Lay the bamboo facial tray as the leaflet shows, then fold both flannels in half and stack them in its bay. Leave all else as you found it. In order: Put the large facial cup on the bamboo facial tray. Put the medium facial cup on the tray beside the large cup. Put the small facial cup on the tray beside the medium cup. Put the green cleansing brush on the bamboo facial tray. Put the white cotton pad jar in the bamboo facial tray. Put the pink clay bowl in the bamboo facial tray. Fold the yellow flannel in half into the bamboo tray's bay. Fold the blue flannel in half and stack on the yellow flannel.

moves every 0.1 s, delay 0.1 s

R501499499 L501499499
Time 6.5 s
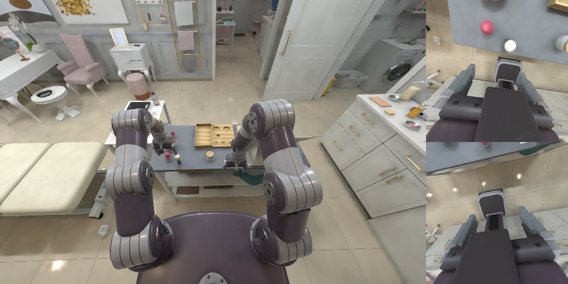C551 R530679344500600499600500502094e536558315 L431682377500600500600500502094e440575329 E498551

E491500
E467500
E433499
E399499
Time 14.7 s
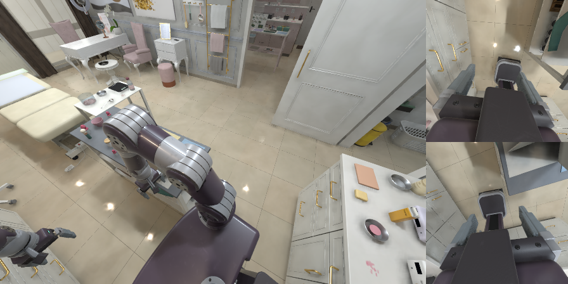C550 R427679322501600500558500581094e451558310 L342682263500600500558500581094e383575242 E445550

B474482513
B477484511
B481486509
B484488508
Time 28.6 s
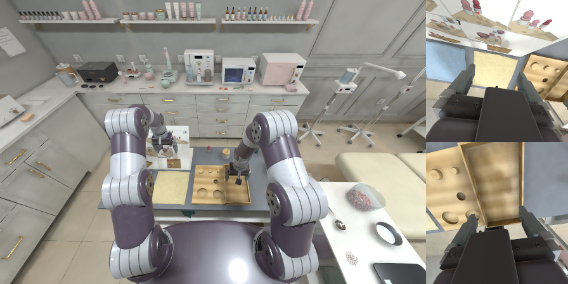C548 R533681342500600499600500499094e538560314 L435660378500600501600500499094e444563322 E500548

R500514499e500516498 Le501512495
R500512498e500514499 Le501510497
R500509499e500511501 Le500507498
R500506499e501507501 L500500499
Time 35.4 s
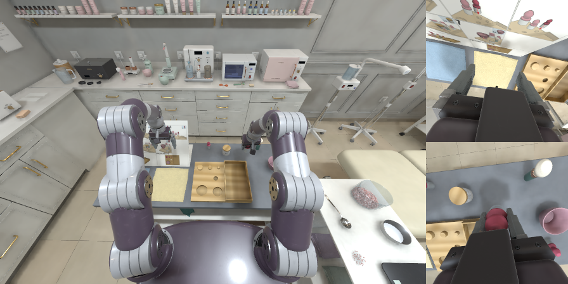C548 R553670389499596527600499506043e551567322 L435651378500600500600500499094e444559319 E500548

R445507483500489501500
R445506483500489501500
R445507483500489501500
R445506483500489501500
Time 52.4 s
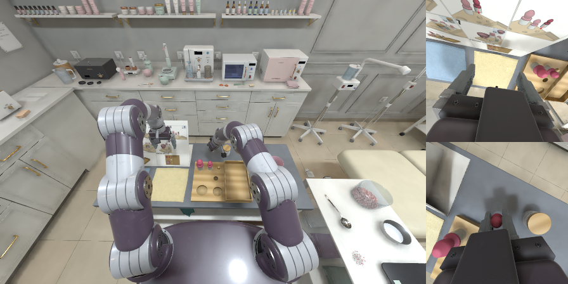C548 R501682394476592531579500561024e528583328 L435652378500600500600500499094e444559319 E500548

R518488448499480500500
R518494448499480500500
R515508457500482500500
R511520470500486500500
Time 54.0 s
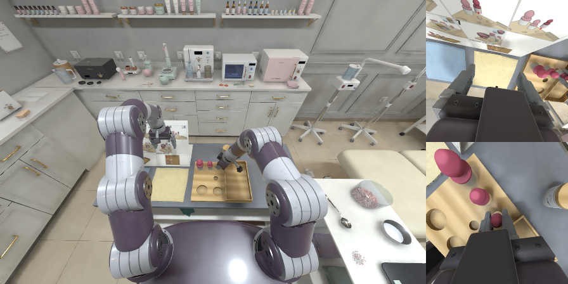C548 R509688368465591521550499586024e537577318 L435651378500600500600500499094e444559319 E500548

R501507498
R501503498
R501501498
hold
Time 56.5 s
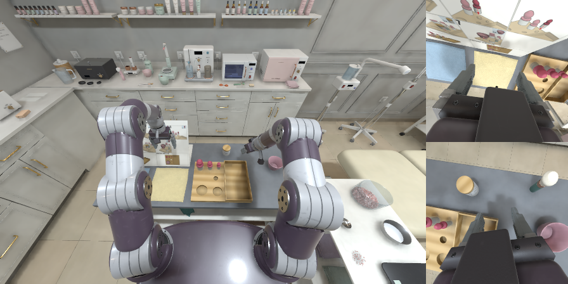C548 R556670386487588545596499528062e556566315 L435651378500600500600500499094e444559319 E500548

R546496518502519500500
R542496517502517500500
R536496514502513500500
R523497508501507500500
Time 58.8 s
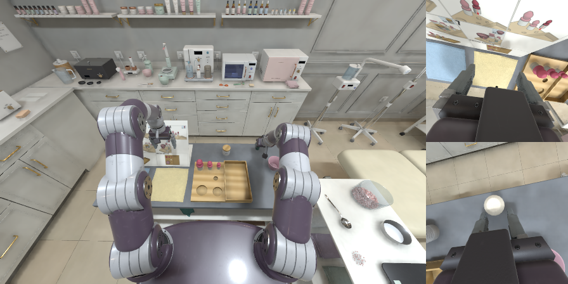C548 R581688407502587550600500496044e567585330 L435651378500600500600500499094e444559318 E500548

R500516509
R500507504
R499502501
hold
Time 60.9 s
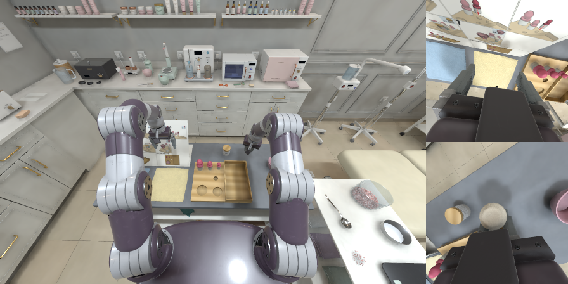C548 R555677390500597523594508467025e552571327 L435651378500600500600500499094e444559318 E500548

R459497464493514494500
R459497465495514493500
R459497466498514492500
R459497466501514491500
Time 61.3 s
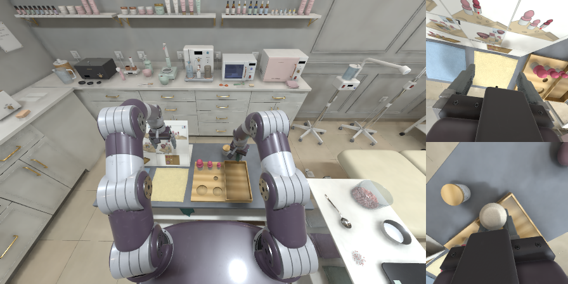C548 R538676375511599512585497448025e538566323 L435651378500600500600500499094e444559319 E500548

R459496466504514490500
R460496466507514491500
R460498467509513492500
R461502470511512493500
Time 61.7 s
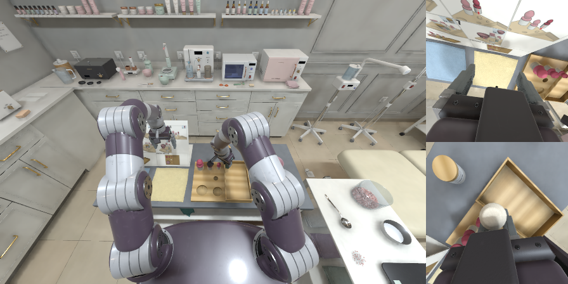C548 R521675362528595514572489432025e522564316 L435651378500600500600500499094e444559319 E500548

R465508472512510494500e460509485 Le500502501
R474518480512508496500
R484524487510506498500
R494519494506503500500
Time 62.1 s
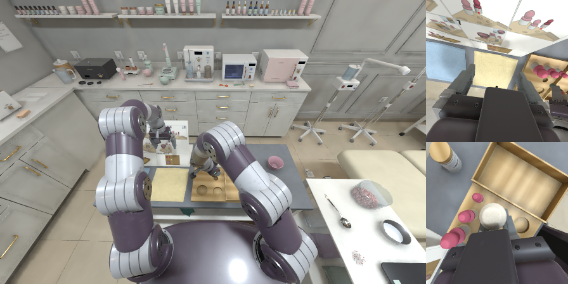C548 R507679352539589524560495420025e506568310 L435652378500600500600500499094e445560319 E500548

R499510497
hold
hold
R501499499500501500490
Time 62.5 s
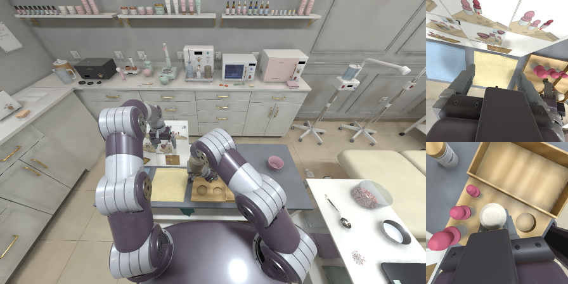C548 R505685350540587528558499419025e502573310 L436652378500600500600500499094e445560319 E500548

hold
hold
hold
hold
hold
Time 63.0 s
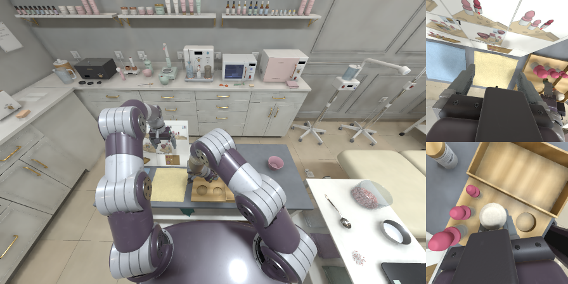C548 R505685350541587528558499418025e502573310 L435652378500600500600500499094e445560319 E500548

R502499499
hold
R502499499
hold
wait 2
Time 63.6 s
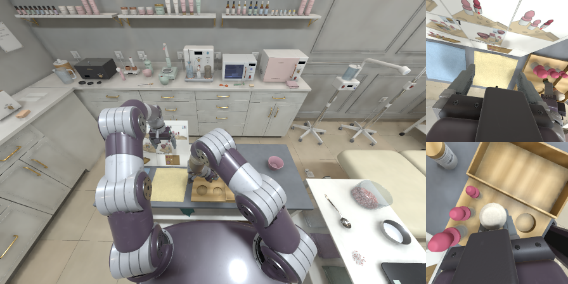C548 R505685350541587528558499418025e503573310 L435652378500600500600500499094e445560319 E500548

R502501500
R504503501
R503505501501500500500
R502505500
R501506499
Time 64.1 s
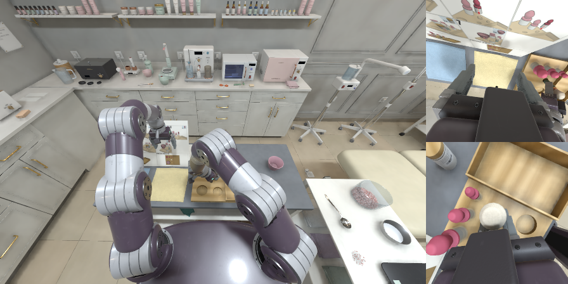C548 R506686351541587528558499418025e503574311 L435652378500600500600500499094e445560319 E500548

R501507499
R500508499
R500507499
R501505499
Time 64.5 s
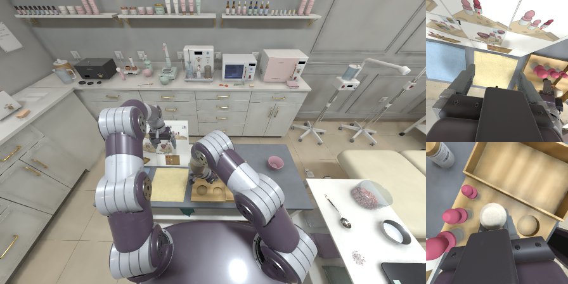C548 R506689351541587528558499418025e502577312 L435652378500600500600500499094e445560319 E500548

R501503499
hold
hold
R501500499499500500521
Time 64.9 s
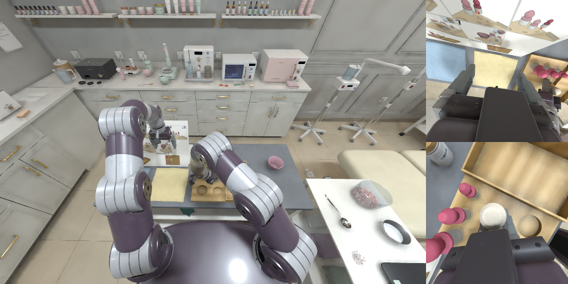C548 R506691351541587529558500418025e501578312 L435652378500600500600500499094e445560319 E500548

hold
hold
hold
R499492497
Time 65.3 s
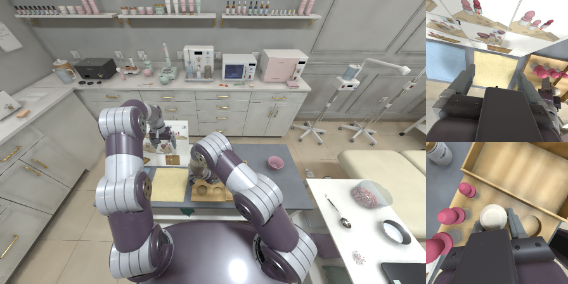C548 R506691351541587528558499418046e501578312 L435652378500600500600500499094e445560319 E500548

R495479495
R491464494500498501500
R489454494499495502500
R494451505497492502506
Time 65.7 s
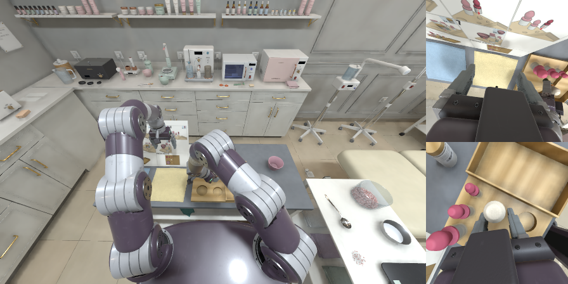C548 R504684349540587528559499419046e502572309 L435652378500600500600500499094e445560319 E500548

R505457522495489503500
R515466537493487503518
R520473545493486504500
R522478547494485504517
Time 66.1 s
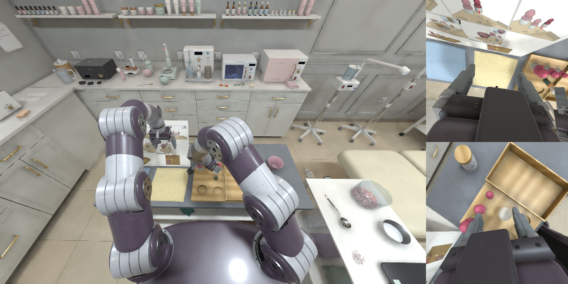C548 R504666358532591528570497429070e512560307 L436652379500600500600500499094e445560319 E500548

R523481546495485503500
R523484546495485503503
R524488547494485504500
R524497547494485504500
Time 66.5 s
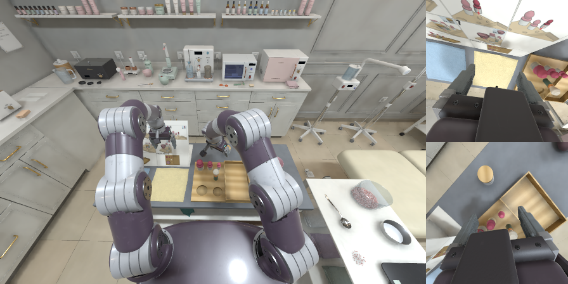C548 R513658377521595525584496446090e523559314 L435652378500600500600500499094e444559319 E500548

R524508546495485504500
R520523540495485503500
R515537530495485503500
R510545519495486504500
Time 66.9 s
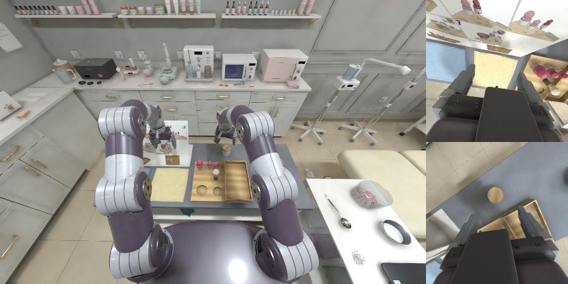C548 R522662396510598519594497465090e531571326 L435652378500600500600500499094e444559318 E500548

R505545509496488503500
R502536502498492502500
R500521499499496501500
R500508498
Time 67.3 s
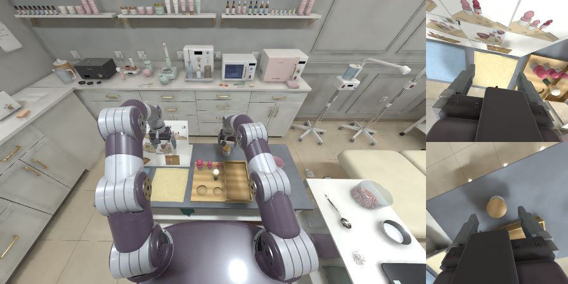C548 R525679402503599513598500481090e534587334 L435652378500600500600500499094e444559318 E500548

hold
hold
hold
hold
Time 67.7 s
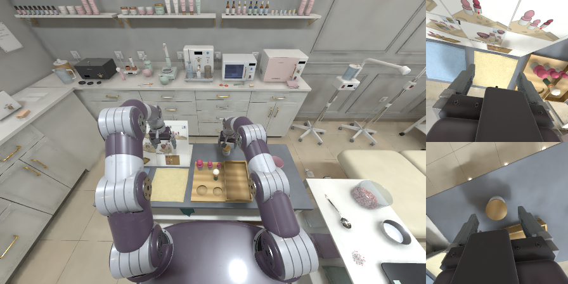C548 R525681402502599513598500482090e534589335 L435652378500600500600500499094e444559318 E500548

hold
R500499498
R499499498
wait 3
R501512501501500500484
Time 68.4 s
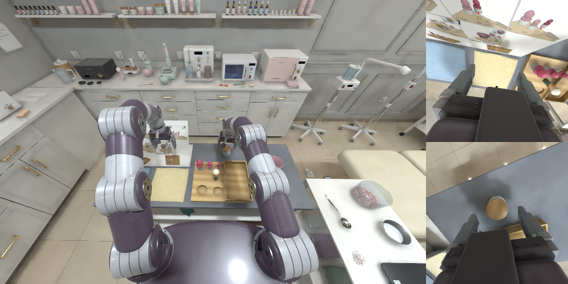C548 R524681402502599513598500482090e534589335 L435652378500600500600500499094e444559318 E500548

R500524503501501500482
R501526502
R501519501
R501511500
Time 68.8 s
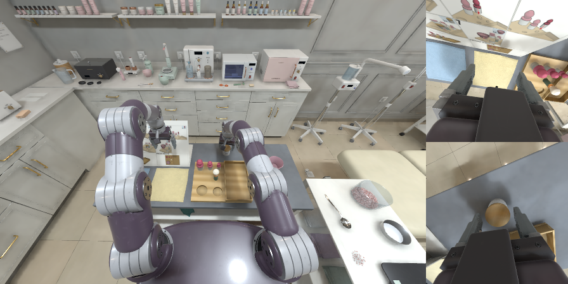C548 R524689403503599513598500481072e534595336 L435652378500600500600500499094e444559318 E500548

hold
hold
R500498499501500500473
hold
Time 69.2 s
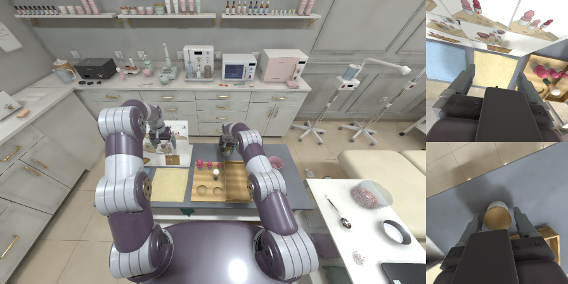C548 R524692403503599514598500481072e534598337 L435652378500600500600500499094e444559318 E500548

hold
hold
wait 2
R500486495500501500490
R499472490500502500500
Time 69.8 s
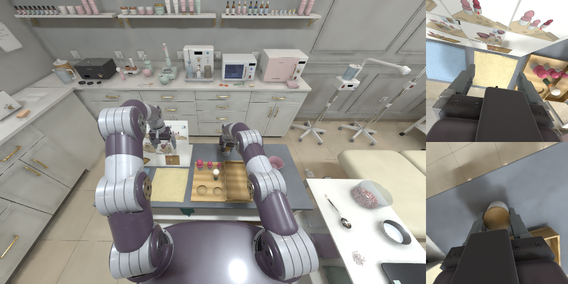C548 R524692403503599514598500481052e533597337 L435652378500600500600500499094e444559318 E500548

R496463478500505500500
R493462465500509500500
R491463456499511500500
R491467453499511500500
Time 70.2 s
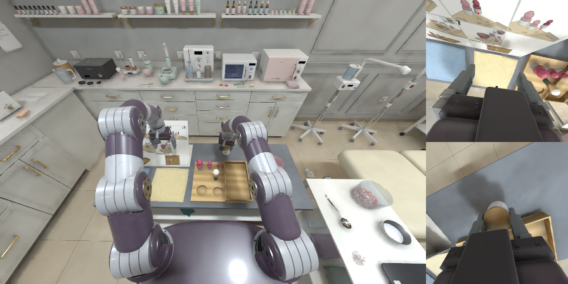C548 R523679395504599515597500474052e532581331 L435652378500600500600500499094e444559318 E500548

R491470452499511500500
R490471452499511500500
R490471451499511501500
R490471451499511501500
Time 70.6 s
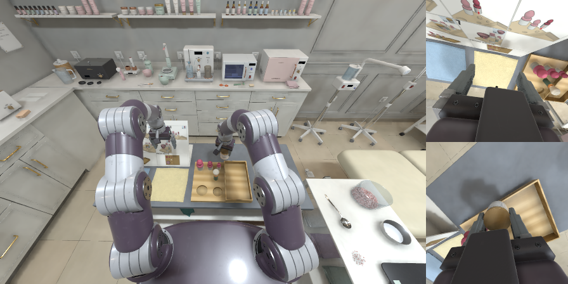C548 R518667376506599515591500459052e530562318 L435652378500600500600500499094e444560319 E500548

R490473450499511500500
R490477448499511500500
R489484447499511500500
R489494446499511500500
